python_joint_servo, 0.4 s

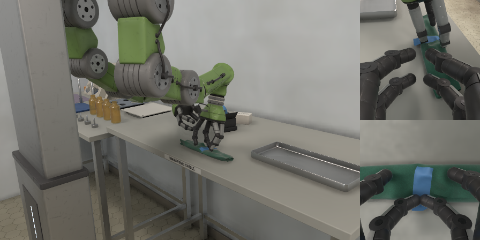R joints -23 -4 63 35 133 140 60, 432 -18 910, -28 1 -96, 1 100 0, 65, tips 18 -41 146, 18 41 147, -18 6 145, -18 -6 145. L joints 17 9 34 40 121 -148 42, 482 107 952, -19 -89 -40, -98 21 0, 10, tips 19 13 147, 18 -13 146, -18 -12 147, -18 12 147. Torso joints 803. Base. Camera -327 -847 1321, 59 76 -27, 78 -62 -4
right.servo_j([-0.398, -0.075, 1.104, 0.615, 2.317, 2.450, 1.052])
right.gripper.move(0.065)
right.move_thumb(0.018, -0.041, 0.146)
right.move_index(0.018, 0.041, 0.147)
right.move_middle(-0.018, 0.006, 0.145)
right.move_ring(-0.018, -0.006, 0.145)
left.servo_j([0.288, 0.162, 0.600, 0.692, 2.111, -2.589, 0.726])
left.gripper.move(0.010)
left.move_thumb(0.019, 0.013, 0.147)
left.move_index(0.018, -0.013, 0.146)
left.move_middle(-0.018, -0.012, 0.147)
left.move_ring(-0.018, 0.012, 0.147)
torso.move(0.803)
base.move(0.000, 0.000, 0.000)

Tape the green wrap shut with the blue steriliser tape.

right.servo_j([-0.397, -0.069, 1.102, 0.609, 2.315, 2.456, 1.047])
right.gripper.move(0.066)
right.move_index(0.018, 0.041, 0.146)
right.move_middle(-0.018, 0.005, 0.146)
right.move_ring(-0.018, -0.006, 0.146)
left.servo_j([0.288, 0.164, 0.599, 0.691, 2.111, -2.589, 0.727])
left.move_thumb(0.018, 0.012, 0.146)
left.move_index(0.018, -0.013, 0.147)
